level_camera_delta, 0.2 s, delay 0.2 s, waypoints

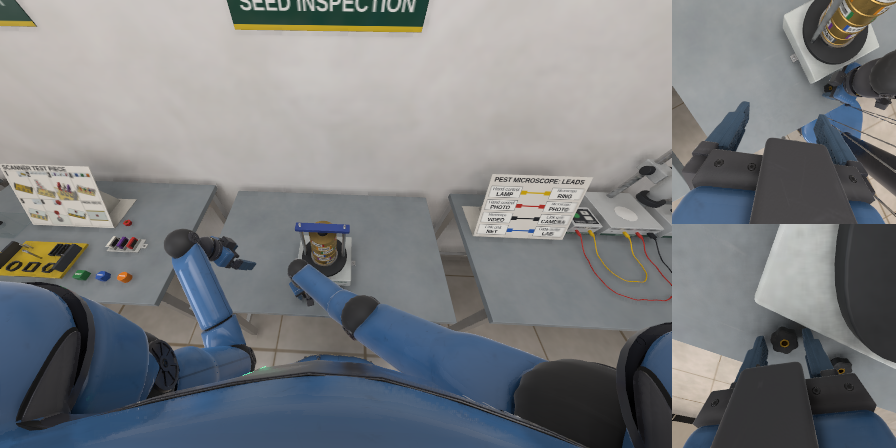R -126 934 320, 0 100 0, 83 0 57, 51. L -321 685 358, 28 91 31, 75 0 -66, 94. Base. Camera 1720, 0 81 59, 100 0 0

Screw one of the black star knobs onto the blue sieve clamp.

R500510501499498501495 L500500500 B500500500
